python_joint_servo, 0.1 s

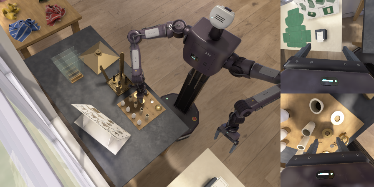R joints 65 50 -109 92 -49 -7 12, 386 -229 67, -8 15 -99, -90 -43 0, 62. L joints -2 119 -6 126 -54 -7 110, 450 425 397, 41 22 -88, -27 -90 -35, 110. Torso joints 944. Base. Camera 1126 221 1725, -40 -26 -88, -64 77 7
right.servo_j([1.136, 0.876, -1.909, 1.600, -0.860, -0.126, 0.216])
right.gripper.move(0.062)
left.servo_j([-0.043, 2.085, -0.106, 2.196, -0.950, -0.130, 1.921])
left.gripper.move(0.110)
torso.move(0.944)
base.move(0.000, 0.000, 0.000)

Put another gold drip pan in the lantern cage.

right.servo_j([1.114, 0.862, -1.911, 1.569, -0.831, -0.124, 0.198])
